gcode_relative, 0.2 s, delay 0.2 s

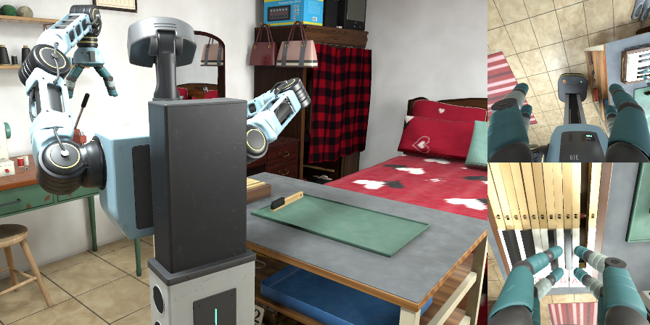R 433 -377 97, 0 -1 -100, -98 -19 0, 16, tips 19 -16 131, 19 16 131, -19 15 130, -19 -16 130. L 475 60 429, 0 0 -100, 0 -100 0, 112, tips 19 66 131, 19 -66 131, -19 -66 131, -19 66 131. Base. Camera -874 406 520, 81 -54 -23, -56 -83 0

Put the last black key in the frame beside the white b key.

T1 G91 G1 X-2.8 Y-5.8 Z8.1 A0.6 B0.1 C0.5 S16.1
